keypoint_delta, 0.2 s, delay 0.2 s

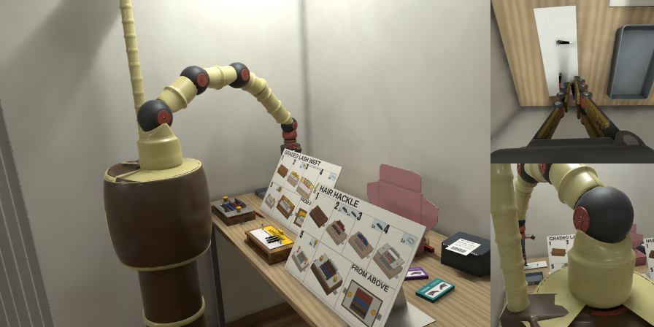R 191 601 1943, 0 100 0, -90 0 -43, 9. Base. Camera 662, -2 25 97, 100 9 0

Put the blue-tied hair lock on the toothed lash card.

R432467453493499491508499502 B500500500
